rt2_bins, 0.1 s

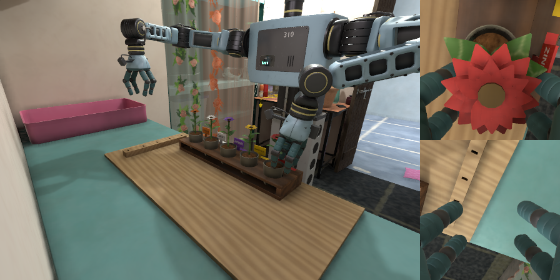R 489 -367 238, 0 0 -100, 42 -91 0, 48, tips 19 -32 131, 19 32 131, -19 32 131, -19 -32 131. L 365 203 102, 3 -17 -98, -99 -17 0, 42, tips 19 30 131, 19 -29 131, -19 -29 131, -19 29 131. Base. Camera 869 454 368, -63 -69 -36, -74 67 0

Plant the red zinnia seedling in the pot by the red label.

0 128 128 128 128 128 128 145 128 128 128 128 128 128 128 128 128 128 128 128 127 132 133 128 128 128 145 128 128 128 128 128 128 128 128 128 128 128 128 128 128 128
